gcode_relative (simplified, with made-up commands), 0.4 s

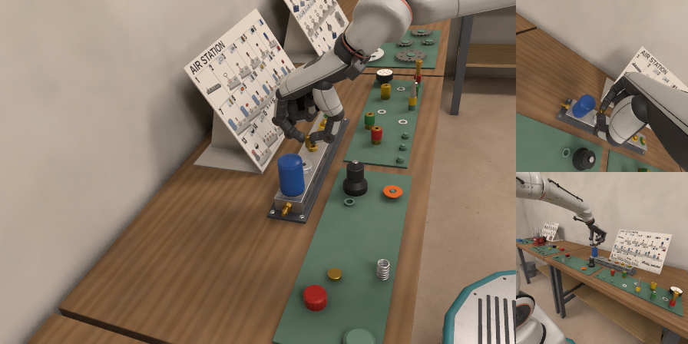R 635 110 133, 2 0 -100, 100 -8 2, 0, tips 24 51 154, 26 79 157, 9 64 89, -15 60 80, -31 59 72. Base. Camera 396 801 598, 38 -72 -58, -92 -37 -13

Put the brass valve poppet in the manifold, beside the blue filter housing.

G91 G1 X25.7 Y-38.4 Z-41.2 A0.2 B0.1 C4.7 S0.0
